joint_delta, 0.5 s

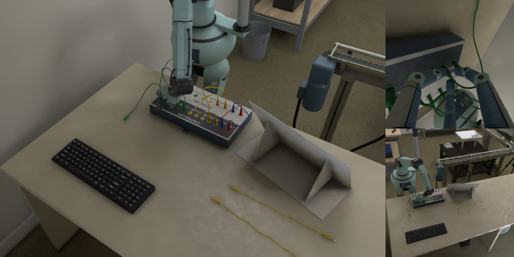R joints -26 56 93 -26 66 167, 381 94 90, -33 -58 -74, -38 -64 67, 20, tips 0 -16 146, 16 11 148, -16 10 148. Torso joints 311. Base. Camera 1336 882 1147, -58 -39 -71, -56 83 0

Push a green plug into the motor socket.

R488476482515541487498t500500500i498497498m500500499
